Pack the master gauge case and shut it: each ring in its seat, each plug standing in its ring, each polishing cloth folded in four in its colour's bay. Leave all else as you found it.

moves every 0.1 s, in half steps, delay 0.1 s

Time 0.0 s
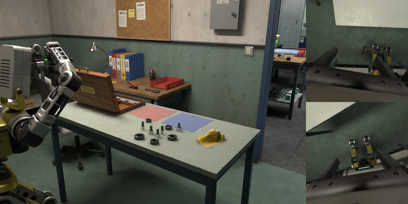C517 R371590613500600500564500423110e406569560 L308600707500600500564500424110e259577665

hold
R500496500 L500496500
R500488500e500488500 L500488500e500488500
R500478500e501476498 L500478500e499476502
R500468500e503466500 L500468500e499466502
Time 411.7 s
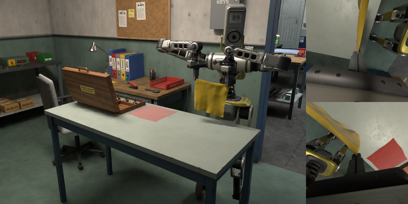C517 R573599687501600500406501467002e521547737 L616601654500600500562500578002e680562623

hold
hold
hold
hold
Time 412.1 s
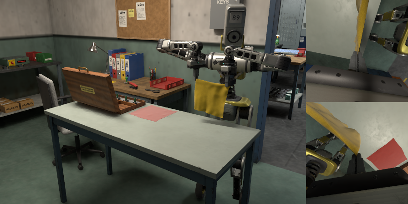C517 R573599687501600500406501467002e521547737 L616601654500600500562500578002e680562623

hold
hold
hold
hold
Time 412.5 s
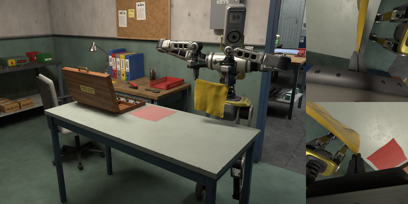C517 R573599687501600500406501467002e521547737 L616601654500600500562500578002e680562623

hold
hold
hold
R498512499 L497512495
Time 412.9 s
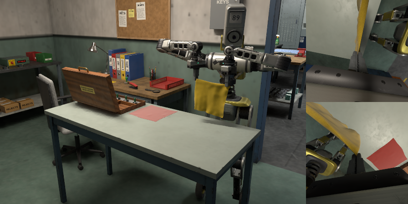C517 R573599687501600500406501467002e521547737 L616601654500600500562500578002e680562623

R495522496500502503500 L492522493
R494528492 L491530492
R494534492502504501500 L491534489
R489538488 L489536485
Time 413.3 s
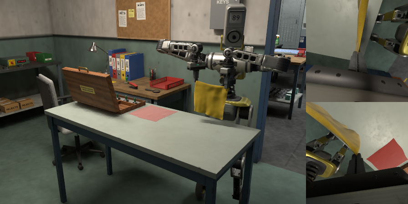C517 R573603686500600500405500468002e520549735 L615606653500600500562500578002e679565622

R486538483 L484534481
R483532477499502502500 L480532477
R480528475 L478528473
R477526472 L477526472
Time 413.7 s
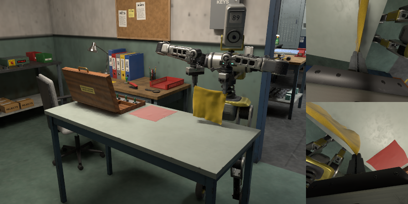C517 R570610682500600500405500469002e520552734 L612612649500600500562500578002e678568622

R477524472e501506490 L475526471
R475524473 L477526472
R478522473 L478526473
R478524473 L479524472
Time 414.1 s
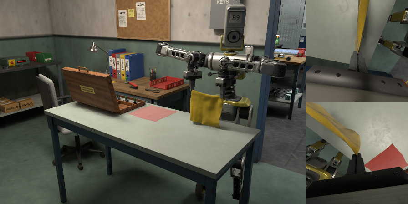C517 R565616676500600500405500470002e519555731 L606619642500600500562500579002e674572622

R478524473 L481524473
R477524475 L481524473
R478524476 L481524473
R478524476 L480524475
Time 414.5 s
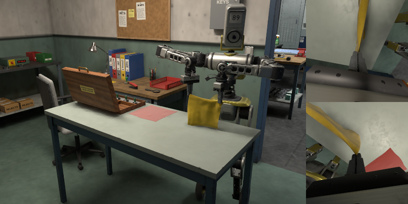C517 R560621670500600500405500469002e519558728 L602624636500600500562500579002e672575623

R477524475 L478524473
R477524475 L479524472
R478524476 L479524472
R478524476 L479524472
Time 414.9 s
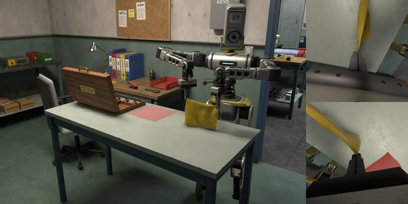C517 R555627664500600500405500469002e520561725 L597629630500600500562500579002e668577624

R477524475e503504484 L479524472e482504506
R477524475 L481526473
R478524473 L481526473
R478526473 L481528470
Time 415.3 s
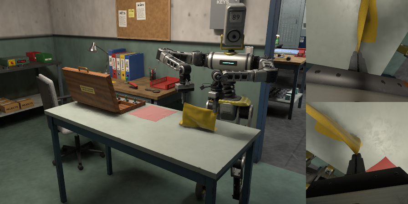C517 R551631659500600500405500469002e520562723 L593634625500600500562500579002e665578624

R478524473 L479524469
R480522477 L482522472
R482518482 L486520477
R486514485 L489514482
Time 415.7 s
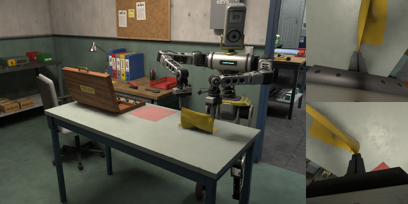C517 R546637653500600500405500469002e521566718 L588640619500600500562500579002e659582627

R489510488 L492508488
R494506495 L495504493
hold
hold
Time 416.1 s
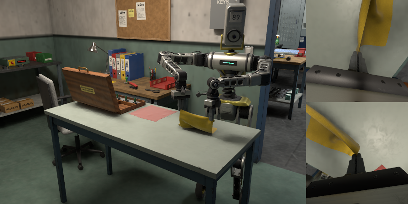C517 R545639651500600500405500469002e522567717 L586642617500600500562500578002e657582628

hold
R499498502502502501500e500508503 L503498500e503506497
R502492504502508501500e499504504 L506492505
R506484508500514500500 L509482511
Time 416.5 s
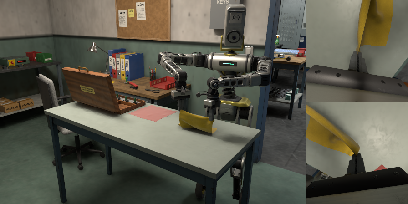C517 R545639651499600500404500472002e522568717 L586642617500600500562500578002e658583627

R511476512500522500500 L514470517
R514474515500526500500 L519468521
R514472515500528500500 L519464521
R514474517502530501500 L519464524
